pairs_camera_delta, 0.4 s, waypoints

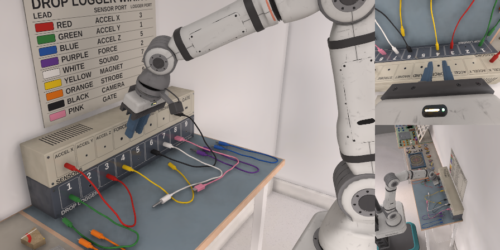R -134 13 901, -36 73 58, -58 31 -75, 23. Camera 1340, 0 -92 -39

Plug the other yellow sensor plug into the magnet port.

position x=+61 y=-36 z=+4 rotation rx=-0.5 ry=+10.8 rz=+4.1
